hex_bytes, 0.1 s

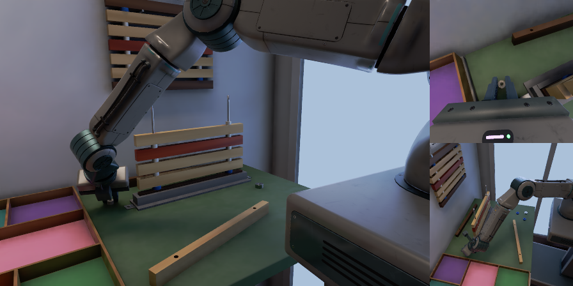R -282 298 706, -15 74 65, 97 0 23, 16. Base. Camera 315, 0 21 98, 100 1 0

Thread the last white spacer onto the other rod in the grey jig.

81B8007EB800800800E43800800800
